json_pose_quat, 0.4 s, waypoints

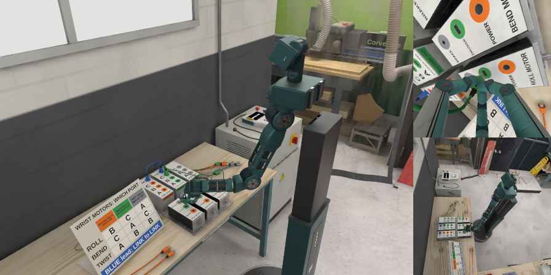R 461 221 129, 42 -2 -91, -42 88 -21, 11, tips 0 -18 152, -2 -1 147, -18 11 152. Base. Camera -476 1187 1252, 56 -68 -48, -78 -63 -2
{"arm": {"position": [0.461, 0.221, 0.129], "rotation": [0.206, -0.236, 0.948, -0.061], "gripper": 0.011, "thumb": [0.000, -0.018, 0.152], "index": [-0.002, -0.001, 0.147], "middle": [-0.018, 0.011, 0.152]}, "base": [0.000, 0.000, 0.000]}

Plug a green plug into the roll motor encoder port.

{"arm": {"position": [0.461, 0.221, 0.122], "rotation": [0.206, -0.236, 0.948, -0.060], "gripper": 0.000, "thumb": [0.000, -0.003, 0.145], "index": [-0.012, -0.007, 0.140], "middle": [0.000, -0.001, 0.142]}}
